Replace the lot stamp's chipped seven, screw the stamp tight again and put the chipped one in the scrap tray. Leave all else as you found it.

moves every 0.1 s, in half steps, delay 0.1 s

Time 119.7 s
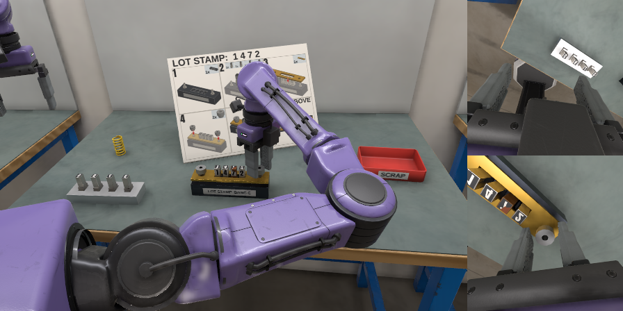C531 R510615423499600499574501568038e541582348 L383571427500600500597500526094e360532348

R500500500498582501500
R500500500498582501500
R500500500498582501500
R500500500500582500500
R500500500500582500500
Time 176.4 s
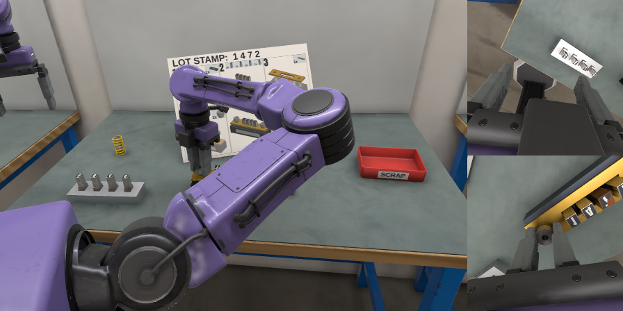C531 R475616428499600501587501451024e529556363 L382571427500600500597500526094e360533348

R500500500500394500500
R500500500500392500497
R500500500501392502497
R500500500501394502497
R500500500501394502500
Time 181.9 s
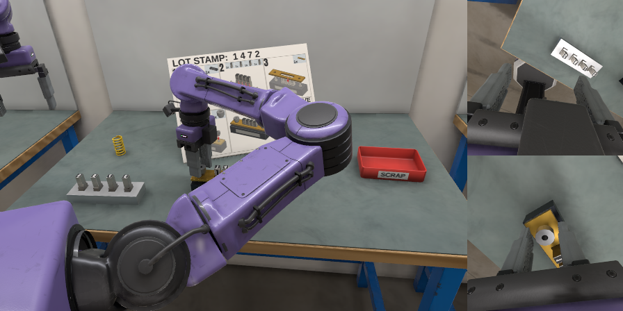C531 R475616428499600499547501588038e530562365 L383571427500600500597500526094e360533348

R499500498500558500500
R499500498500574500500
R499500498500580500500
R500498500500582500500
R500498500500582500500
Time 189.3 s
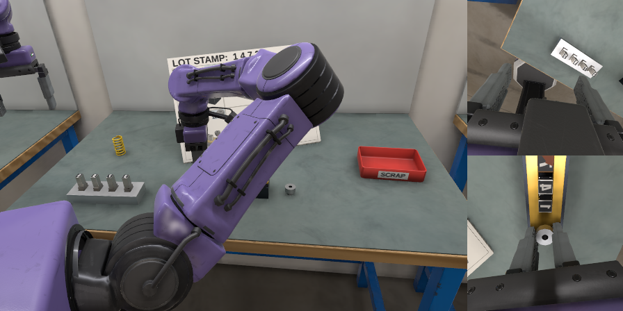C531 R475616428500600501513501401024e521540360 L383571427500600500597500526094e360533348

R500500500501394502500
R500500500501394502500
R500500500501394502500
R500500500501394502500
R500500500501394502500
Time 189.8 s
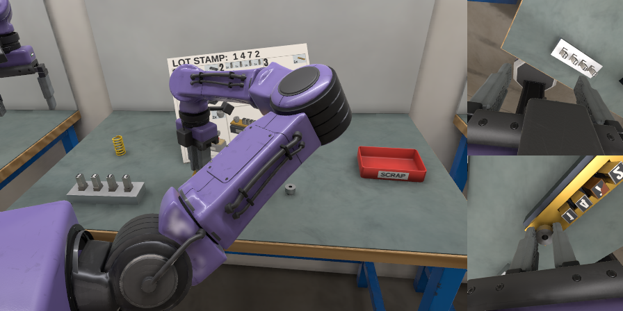C531 R475615428499600500577501436024e525547361 L382571427500600500597500526094e360533348

R500500500501394502500
R500500500501394502500
R500500500501394502500
R500500500501394502500
R500500500501394502500
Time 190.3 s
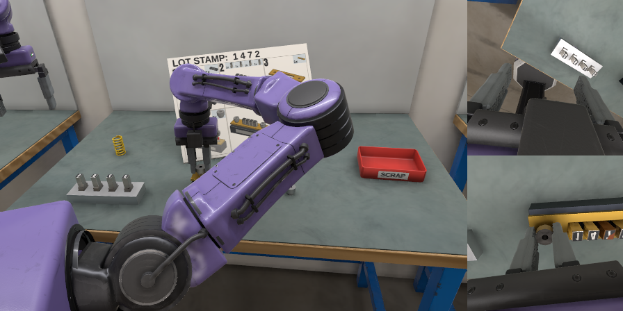C531 R475615428499600499600501506024e528552362 L382571427500600500597500526094e360533348

R500500500501392502500
R500500500501392502500
R500500500501394502500
R500500500500396500500
R500500500500420500500
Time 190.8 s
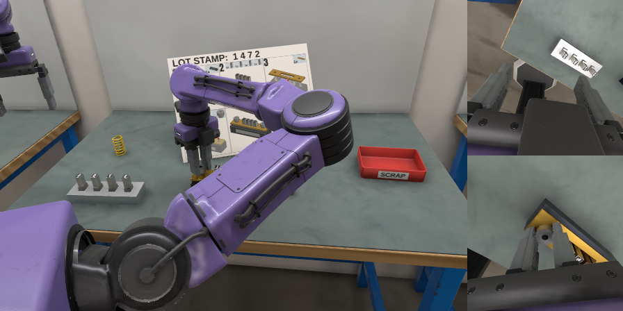C531 R475615428499600499569501572024e529557363 L383571427500600500597500526094e360533348

hold
hold
hold
R500500500500498500500
hold
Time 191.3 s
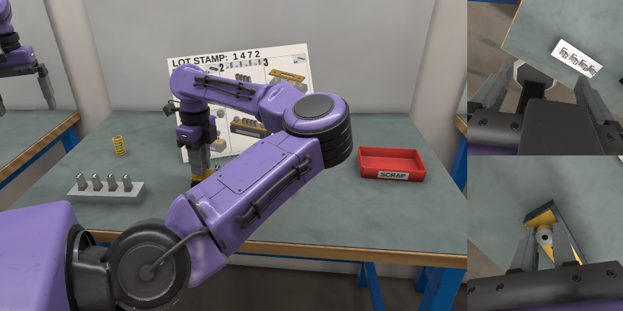C531 R475615427499600499547501588024e529558364 L382571427500600500597500526094e360533348

hold
hold
R500498500
hold
R500496500
hold
R500500500
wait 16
R500500500500500500514
hold
hold
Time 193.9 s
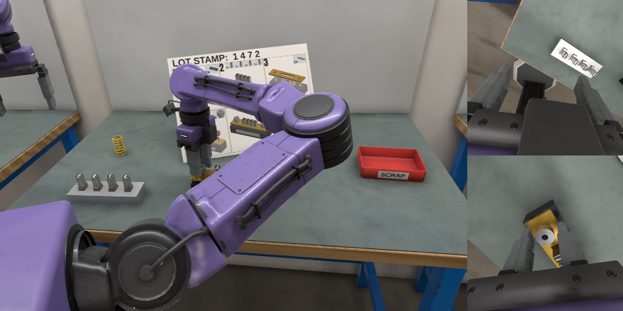C531 R475615428499600499547501588038e529558364 L382571427500600500597500526094e360533348

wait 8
R500500500500512500500
R500500500500536500500
R499500498500560500500
R499498498500574500500
R497498500500580500500
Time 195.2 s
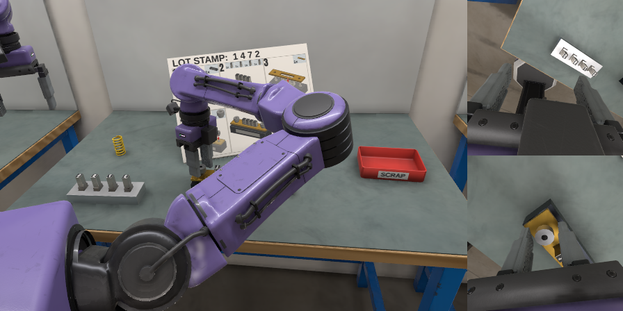C531 R475616428499600499560501580038e529557364 L383571427500600500597500526094e360533348

R500500500500582500500
R498500501500584500500
R500500500500582500500
R500500500500582500500
R500498500500582500500
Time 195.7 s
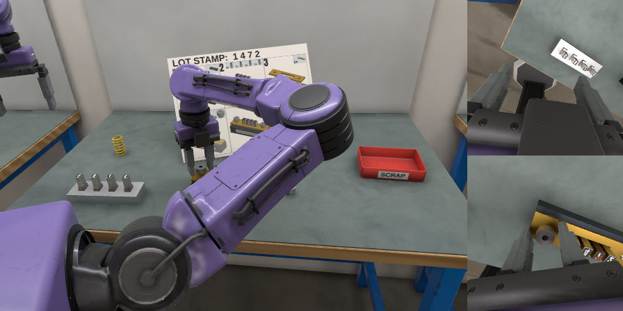C531 R474616428499600500594501535038e528554363 L383571427500600500597500526094e360533348

R499498498500582500500
R499498498500582500500
R498500501500582500500
R500500500498582501500
R500500500498582501500
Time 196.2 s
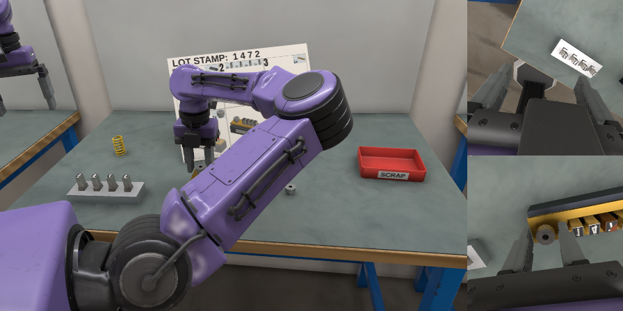C531 R474615428498600500598502478038e526548361 L383571427500600500597500526094e360533348

R500500500500584500500
R500500500500584500500
R500500500499582498500
R500498500500582500500
R500498500500582500500
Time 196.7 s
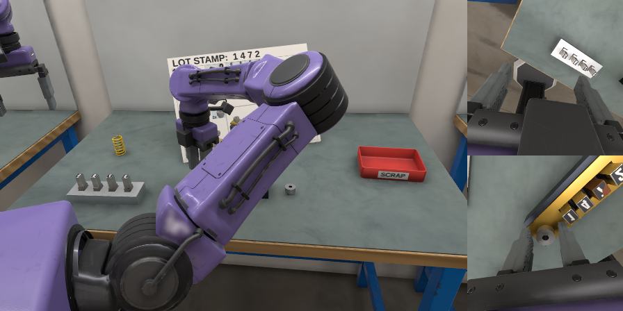C531 R475616428498600501569502428038e522542360 L383571427500600500597500526094e360533348

R500498500500582500500
R502500499500582500500
R502500499500582500500
R500500500500582500500
R500500500498582501500
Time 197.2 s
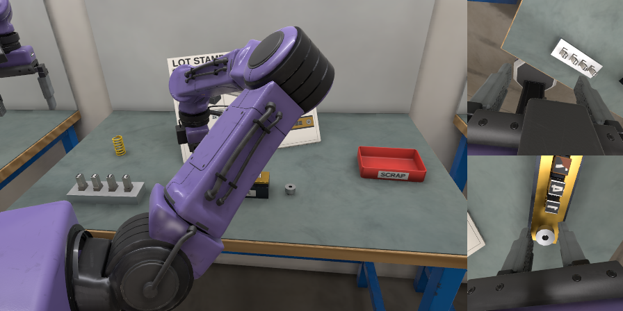C531 R475616428499600502518502402038e516534359 L383571427500600500597500526094e360533348

R500498500498582501500
R500498500500582500500
R502498499500570500500
R500500500500546500500
hold
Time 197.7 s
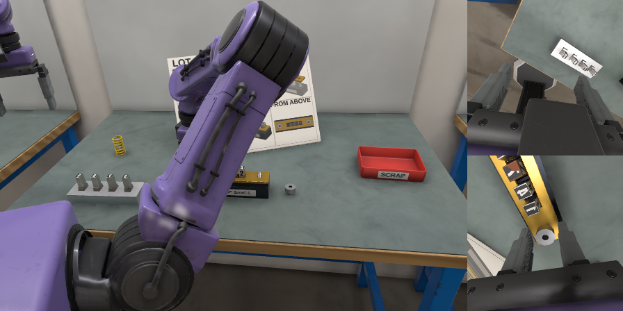C531 R475615428500600501462501407038e508526357 L383571427500600500597500526094e360533348

R500500500
hold
hold
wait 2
R499500498500500500497
R499500498500500500497
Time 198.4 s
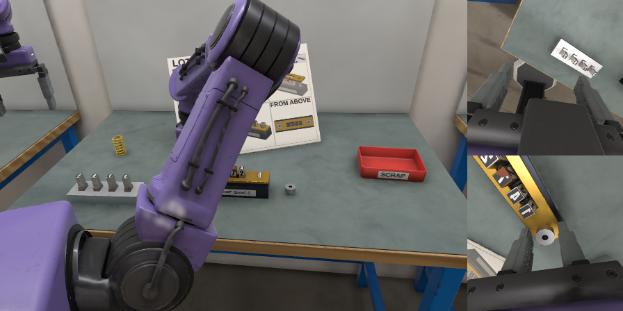C531 R475615428500600501453501412038e506525357 L382571427500600500597500526094e360533348

R500500500500500500497
R500500500500500500497
R500500500500500500497
R500500500500500500497
R500500500500500500497
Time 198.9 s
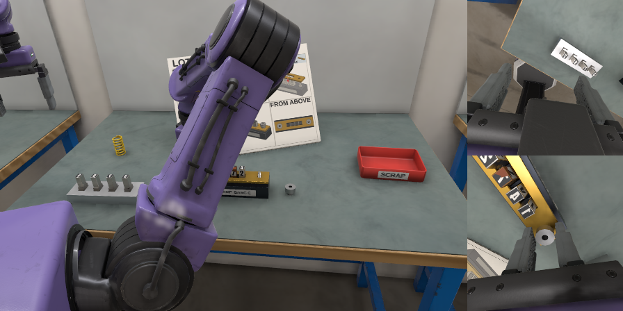C531 R475615428500600501453501412030e506525357 L382571427500600500597500526094e360533348

R500498500500500500497
R500498500500500500497
R500498500500500500497
R500500500500500500497
hold
R500500500500500500497
R500500500500500500497
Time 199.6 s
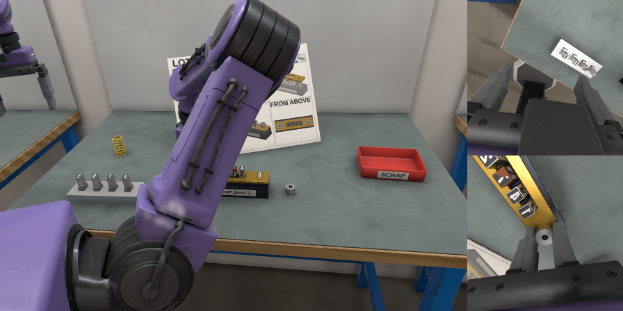C531 R475615428500600501453501412024e506525357 L382571427500600500597500526094e360533348

R500500500500500500497
R500500500500500500497
R500500500500500500497
R500500500500500500497
R500500500500500500497
R500500500500500500497
R500500500500500500497
R500500500500500500497
R500500500500500500497
R500500500500500500497
R500500500500500500497
R500500500500500500497
R500500500502500499497
R500500500502500499497
R500500500500500500497
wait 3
R500500500500484500500
R500500500500454500500
R500500500500424500500
R500500500500404500500
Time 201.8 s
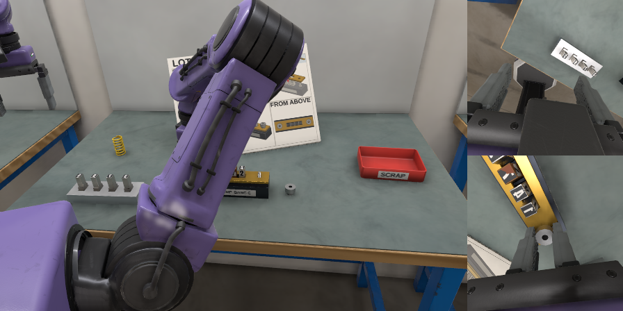C531 R475615428500600501465501406024e507526357 L382571427500600500597500526094e360533348

R500500500502396499500
R500500500502394499500
R500500500500394500500
R500500500501394502500
R500500500501394502500
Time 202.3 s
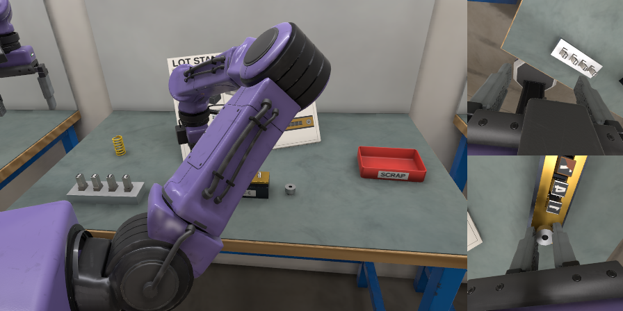C531 R475615428499600501536501407024e516533359 L382571427500600500597500526094e360533348

R500500500501394502500
R500500500501394502500
R500500500501394502500
R500500500501394502500
R500500500501394502500
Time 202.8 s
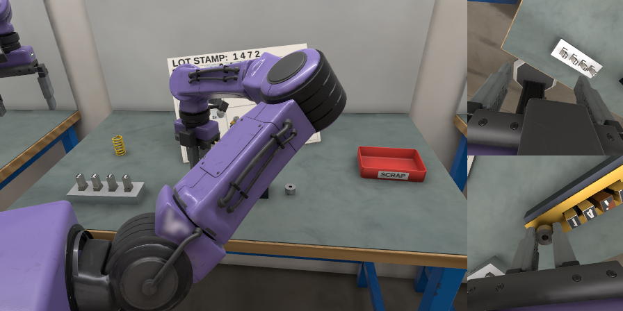C531 R475615428499600500590501456024e522542360 L382571427500600500597500526094e360533348

R500500500501394502500
R500500500501394502500
R500500500501394502500
R500500500501394502500
R500500500501394502500
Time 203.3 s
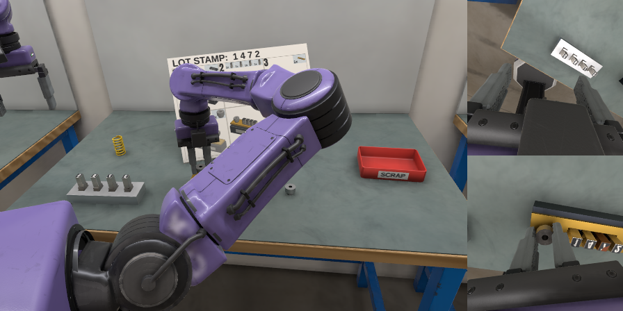C531 R475615428499600499596501529024e526549362 L382571427500600500597500526094e360533348

R500500500500394500500
R500500500500394500500
R500500500500408500500
R500500500500440500500
R500500500500470500500
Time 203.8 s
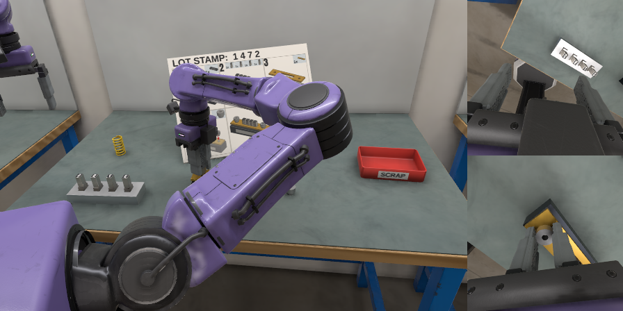C531 R475615428499600499554501584024e528554363 L382571427500600500597500526094e360533348

hold
hold
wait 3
R500498500
Re501508502
R500496500
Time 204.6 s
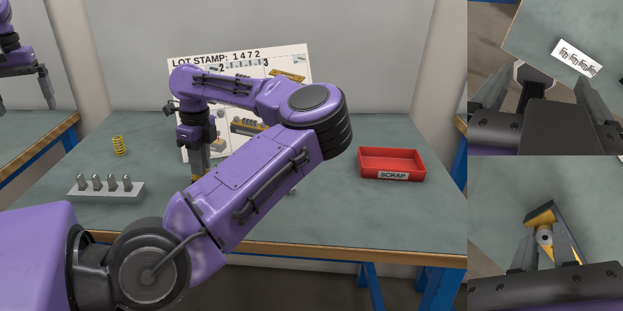C531 R475615428500600499547501588024e528554363 L382571427500600500597500526094e360533348

hold
R500494500e504508502
R500500500e500498500
hold
hold
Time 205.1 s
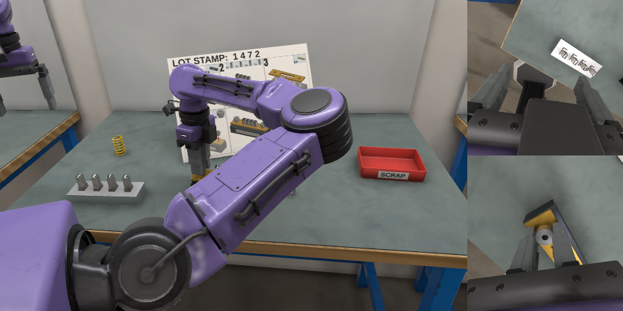C531 R475615428500600499547501588024e528556364 L383571427500600500597500526094e360533348

hold
hold
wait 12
R500500500500500500514
hold
hold
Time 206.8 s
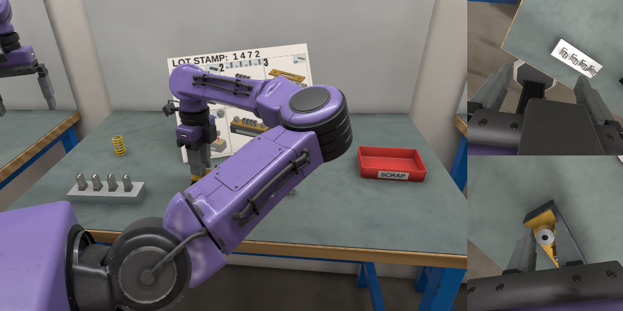C531 R475615428500600499547501588038e528555363 L382571427500600500597500526094e360533348

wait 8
R500498500500500500497
hold
R500500500500500500497
R500500500
R500500500500500500497
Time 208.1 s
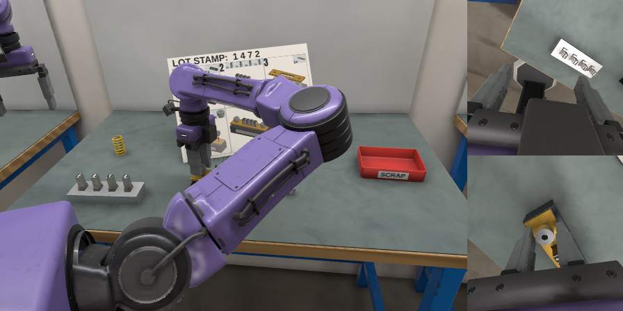C531 R475615428499600499547501588032e528555363 L383571427500600500597500526094e360533348

hold
R500500500500500500497
hold
R499500498500500500497
hold
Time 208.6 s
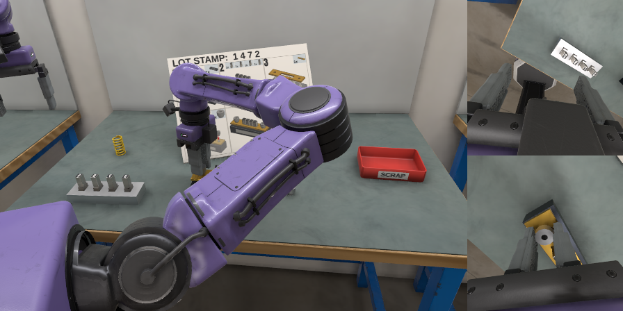C531 R475615428499600499547501588026e528555363 L383571427500600500597500526094e360533348

R500500500500500500497
hold
R500500500500500500497
R500500500500500500497
R500500500500500500497
R500500500500500500497
R500500500500500500497
R500500500500500500497
R500500500500500500497
R500500500500500500497
R500500500500500500497
R500500500500500500497
R500500500500500500497
R500500500500500500497
R500500500500500500497
R500500500500500500497
R500500500500500500497
R500500500500500500497
R500500500500500500497
R500500500500500500497
R500500500500500500514
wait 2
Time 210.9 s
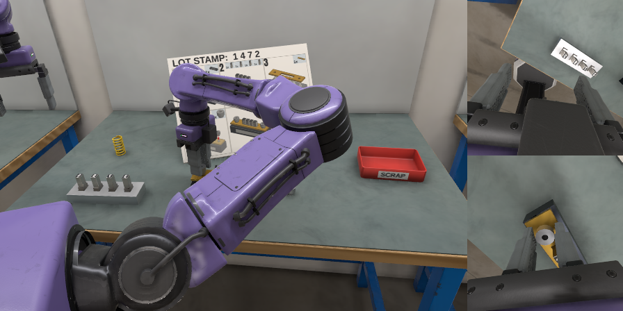C531 R475615428500600499547501588038e528555363 L382571427500600500597500526094e360533348

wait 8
R500500500500514500500
R500500500500538500500
R500500500500562500500
R499500498499576498500
R499498498499582498500
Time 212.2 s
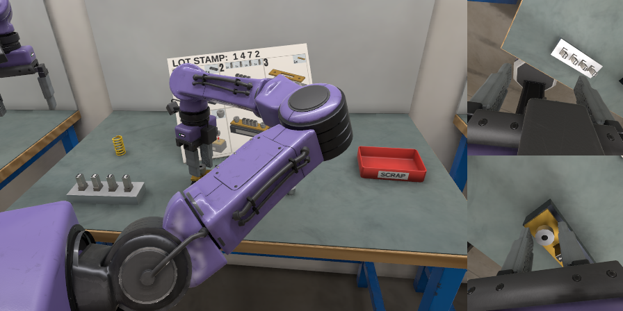C531 R475615428499600499560501580038e528554363 L383571427500600500597500526094e360533348

R499498498500582497500
R500500500500582497500
R500500500500582497500
R500500500500582500500
R500498500500582500500
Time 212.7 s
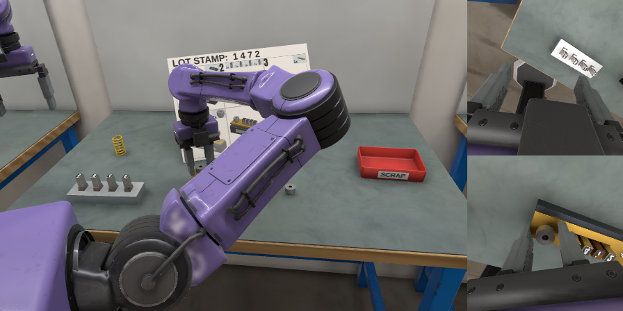C531 R475615428500600499594500534038e525549362 L383571427500600500597500526094e360533348

R500498500500582500500
R500500500499582498500
R500500500499582498500
R500500500499582498500
R500498500502582499500
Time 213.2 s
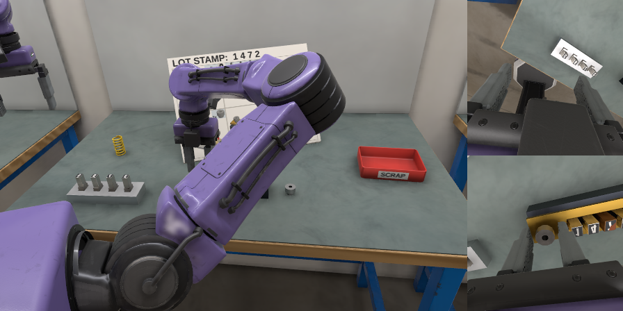C531 R475615428500600498597500477038e522542361 L383571427500600500597500526094e360533348

R500498500502582499500
R500500497499582498500
R500500497499582498500
R500500500499582498500
R500500500499582498500
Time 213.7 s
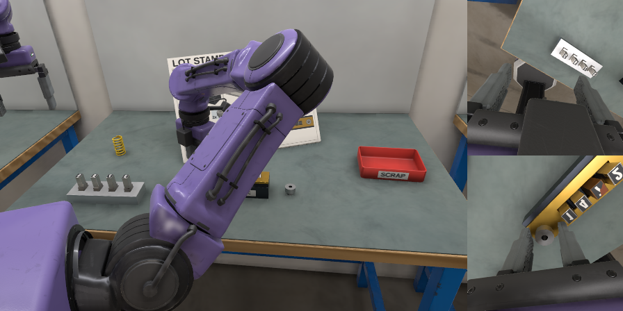C531 R475615428500600499573499431038e516535360 L383571427500600500597500526094e360533348

R498498501500584500500
R500498500502584499500
R500498500500582497500
R502500499499582498500
R500500500499582498500
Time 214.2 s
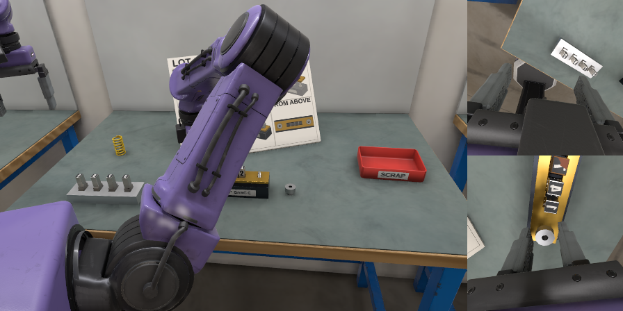C531 R475615428500600499517499401038e508527359 L383571427500600500597500526094e360533348

R500500500500582500500
R500500500499582498500
R500498500500568500500
R500498500500544500500
hold
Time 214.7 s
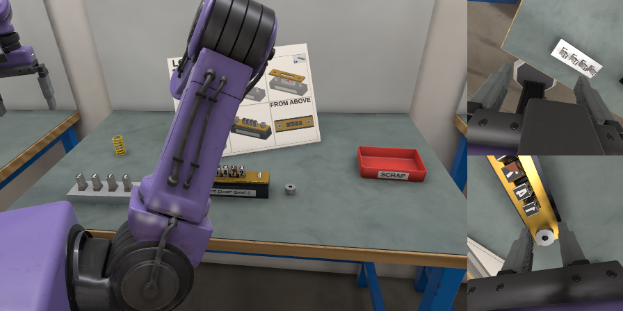C531 R475615427499600498461498408038e499521358 L383571427500600500597500526094e360533348

hold
hold
hold
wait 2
R500500500500500500497
R500500500500500500497
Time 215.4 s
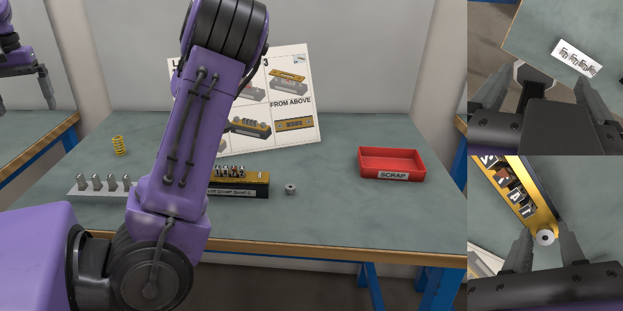C531 R475615427499600498453498412038e498521358 L382571427500600500597500526094e360533348

R500500500500500500497
hold
R499500498500500500497
hold
R499500498500500500497
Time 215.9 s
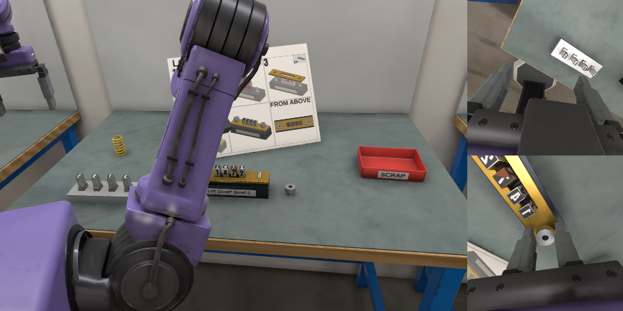C531 R475615427499600498453498412029e498521358 L382571427500600500597500526094e360533348

R500500500
R500500500500500500497
hold
R500500500500500500497
hold
R500500500500500500497
R500500500500500500497
R500500500500500500497
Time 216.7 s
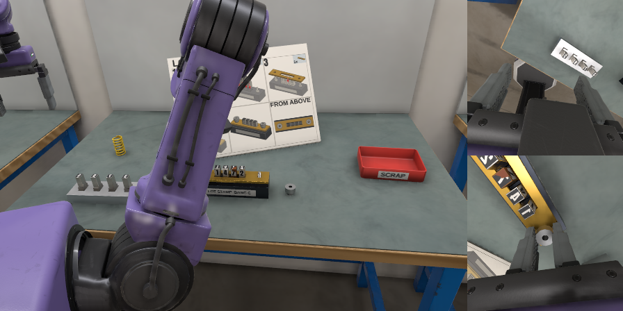C531 R475615427499600499453498412024e498521358 L382571427500600500597500526094e360533348

R500500500500500500497
R500500500500500500497
R500500500500500500497
R500500500500500500497
R500500500500500500497
R500500500500500500497
R500500500500500500497
R500500500500500500497
R500500500500500500497
R500500500500500500497
R500500500500500500497
R500500500500500500497
R500500500500500500497
R500500500500500500497
R500500500500500500497
R500500500500500500497
R500500500500500500497
R500500500500500500497
R500500500500496500497
R500500500500486500497
R500500500500474500497
R500500500500466500497
R500500500500460500500
R500500500500458500500
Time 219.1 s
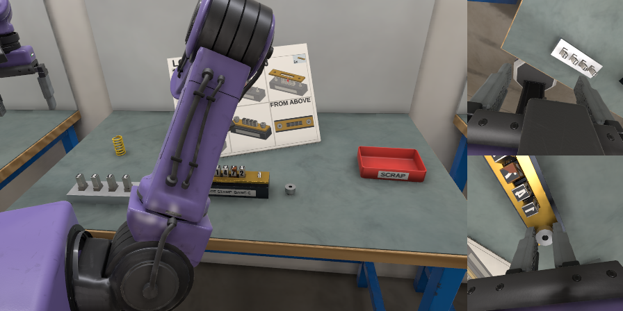C531 R475615427499600498465498406024e499521358 L383571427500600500597500526094e360533348

R500500500500458500500
R500500500500458500500
R500500500500460500500
R500500500500460500500
R500500500500460500500
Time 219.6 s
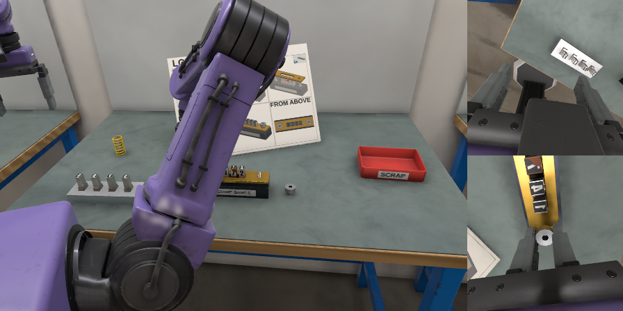C531 R475615428500600498494498400024e503524358 L382571427500600500597500526094e360533348

R500500500501458502500
R500500500501458502500
R499500498501458502500
R499500498500460500500
R499500498498460501500
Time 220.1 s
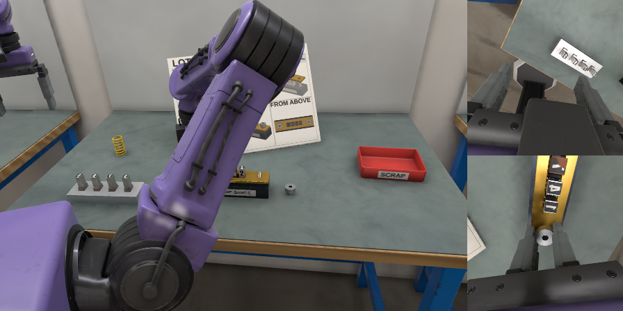C531 R475615428500600499520499402024e508527358 L382571427500600500597500526094e360533348

R500500500498458501500
R500500500498458501497
R500500500501460502500
R500500500501472502500
hold
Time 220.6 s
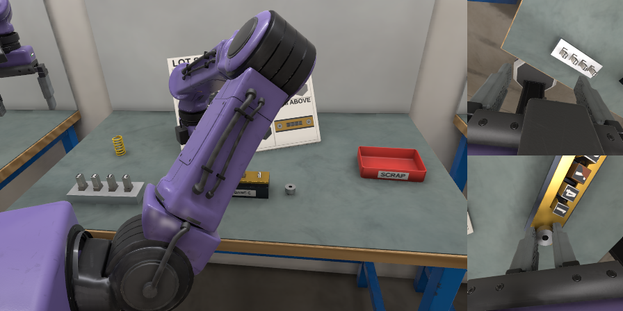C531 R475615428500600499549499413024e511530359 L382571427500600500597500526094e360533348

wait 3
R500500500500500500497
R500500500500500500497
R500500500500500500497
R500500500500500500497
R500500500500500500497
R500500500500500500497
R500500500500496500497
R500500500500472500497
R500500500500444500497
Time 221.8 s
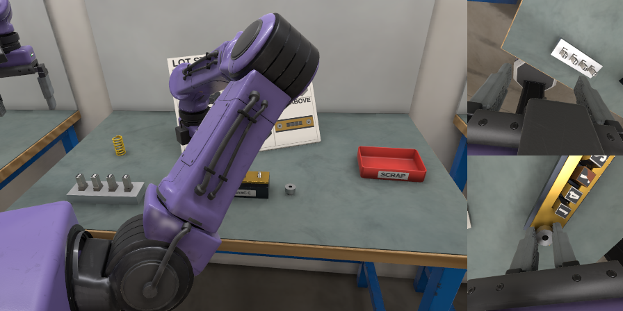C531 R475615428500600499554499416024e512530359 L382571427500600500597500526094e360533348

R500500500500422500497
R500500500501412502497
R500500500501410502497
R499500498500410503497
R499500498500410503500
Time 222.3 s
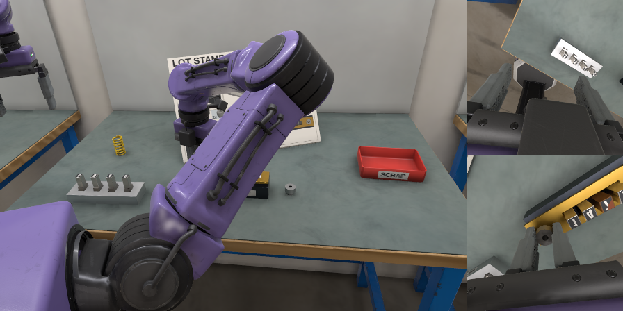C531 R475615428500600499590499456024e517536360 L382571427500600500597500526094e360533348

R499500498500410503500
R499498498500408503500
R499498498501408502500
R499498498501408502500
R499498498500410503500
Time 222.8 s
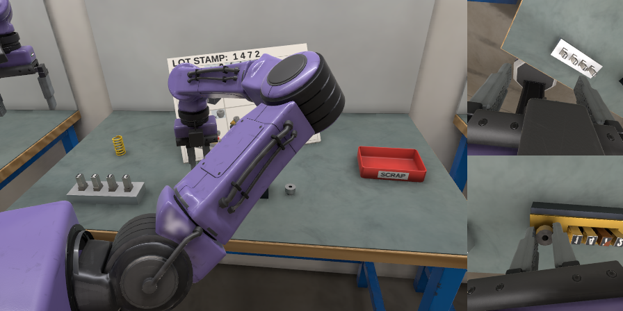C531 R475615428500600499598500519024e522543361 L383571427500600500597500526094e360533348

R499498498500410503500
R499498498500410503500
R499498498500414503500
R499500498500438503500
hold
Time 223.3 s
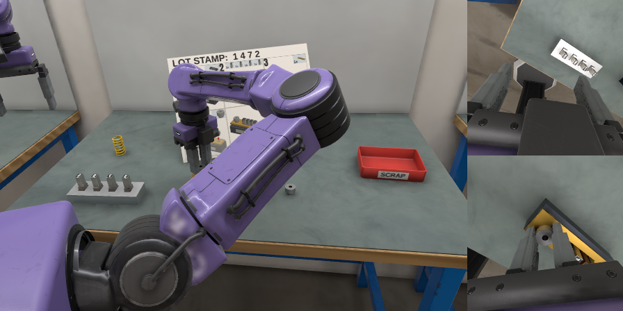C531 R474615428500600499569501572024e526549362 L383571427500600500597500526094e360533348

hold
R500500500500496500500
hold
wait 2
R500498500500500500497
R499498498500500500497e503508500
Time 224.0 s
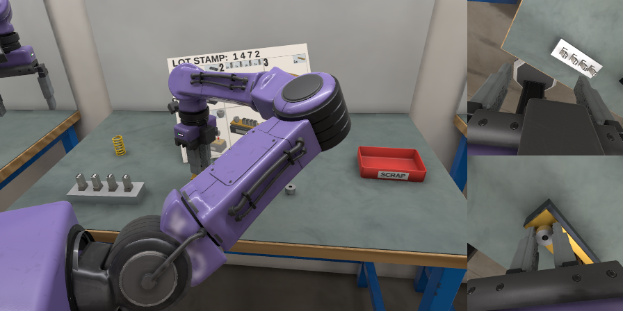C531 R474615428500600499561501579024e526550363 L382571427500600500597500526094e360533348

R499496498500500500497
R499496498500500500497
R499500498500500500497
R499500498500500500497
R499500498500500500497
